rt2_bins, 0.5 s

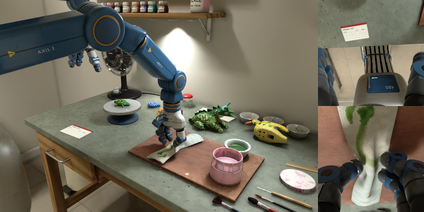R 596 -294 58, 0 0 -100, 13 99 0, 21, tips 0 -22 115, 15 22 117, -15 21 117. L 514 50 298, 0 0 -100, 0 -100 0, 115, tips 0 72 116, 15 -71 117, -15 -71 117. Camera -23 -741 491, 72 59 -37, 63 -78 -1

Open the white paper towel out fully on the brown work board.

0 128 128 116 128 128 128 205 128 128 128 128 128 128 128 128 128 128 128 128 128 128 128 0 128 128 128 128 128 128 128 128 128
